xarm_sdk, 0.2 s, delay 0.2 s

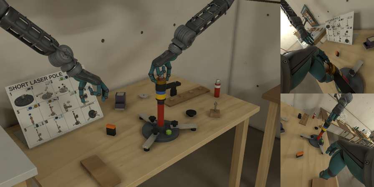R 104 -249 264, 0 -1 -100, 48 88 0, 66, tips 15 6 124, 24 87 125, 7 87 125, -10 41 66. L 166 69 281, 0 0 -100, 40 92 0, 42, tips 15 -16 124, 24 -72 125, 6 -74 125, -10 -43 56. Base. Camera 1100 -794 805, -71 56 -42, 63 77 -2
right.set_servo_cartesian([104.2, -248.6, 263.5, -179.7, 0.2, 151.5])
right.set_gripper_position(588)
right.move_thumb(15.2, 5.9, 124.3)
right.move_index(23.8, 87.2, 125.2)
right.move_middle(6.8, 87.4, 125.0)
right.move_ring(-10.0, 40.6, 65.9)
left.set_servo_cartesian([166.4, 69.4, 280.8, -179.9, 0.0, 156.3])
left.set_gripper_position(368)
left.move_thumb(15.1, -16.3, 124.3)
left.move_index(23.5, -72.3, 125.2)
left.move_middle(5.6, -73.5, 125.2)
left.move_ring(-9.9, -43.0, 55.8)
base.move(0.0, 0.0, 0.0)

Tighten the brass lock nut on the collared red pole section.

right.set_servo_cartesian([104.3, -248.8, 264.0, -179.7, 0.2, 151.5])
right.set_gripper_position(589)
right.move_thumb(15.2, 5.5, 124.3)
right.move_index(23.8, 87.8, 125.0)
right.move_middle(6.8, 87.9, 125.0)
right.move_ring(-10.0, 40.6, 66.0)
left.set_servo_cartesian([166.0, 69.6, 281.3, -180.2, -0.2, 141.9])
left.set_gripper_position(239)
left.move_thumb(15.5, -37.4, 120.3)
left.move_index(22.5, -61.9, 123.1)
left.move_middle(5.5, -63.2, 122.3)
left.move_ring(-9.9, -43.0, 55.7)
base.move(0.2, -0.1, 0.0)
